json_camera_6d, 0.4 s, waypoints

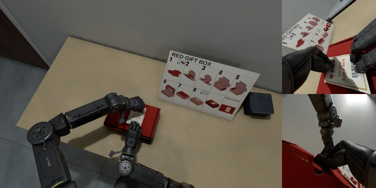R -41 149 945, 13 -57 81, 20 -78 -59, 0, tips 12 35 104, 18 43 105, 3 45 105, -11 44 101, -23 41 91. L -9 82 986, 9 36 93, -95 31 -4, 0, tips 11 -43 101, 18 -38 104, 3 -42 104, -11 -42 102, -24 -44 92. Base. Camera 1027, 0 -39 -92
{"right": {"position": [-0.041, 0.149, 0.945], "rotation": [-0.971, -0.238, -0.016, 0.202, -0.784, -0.587], "gripper": 0.000, "thumb": [0.012, 0.035, 0.104], "index": [0.018, 0.043, 0.105], "middle": [0.003, 0.045, 0.105], "ring": [-0.011, 0.044, 0.101], "little": [-0.023, 0.041, 0.091]}, "left": {"position": [-0.009, 0.082, 0.986], "rotation": [0.305, 0.878, -0.368, -0.948, 0.315, -0.035], "gripper": 0.000, "thumb": [0.011, -0.043, 0.101], "index": [0.018, -0.038, 0.104], "middle": [0.003, -0.042, 0.104], "ring": [-0.011, -0.042, 0.102], "little": [-0.024, -0.044, 0.092]}, "base": [0.000, 0.000, 0.000]}

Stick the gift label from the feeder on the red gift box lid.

{"right": {"position": [-0.041, 0.149, 0.945], "rotation": [-0.971, -0.239, -0.016, 0.203, -0.784, -0.587], "gripper": 0.000, "thumb": [0.013, 0.045, 0.100], "index": [0.017, 0.037, 0.102], "middle": [0.004, 0.041, 0.103], "ring": [-0.010, 0.041, 0.100], "little": [-0.023, 0.042, 0.091]}, "left": {"position": [-0.010, 0.084, 0.989], "rotation": [0.306, 0.877, -0.371, -0.949, 0.314, -0.039], "gripper": 0.000, "thumb": [0.017, -0.067, 0.086], "index": [0.016, -0.023, 0.096], "middle": [0.005, -0.033, 0.100], "ring": [-0.011, -0.042, 0.102], "little": [-0.024, -0.043, 0.092]}, "base": [0.000, 0.000, 0.000]}
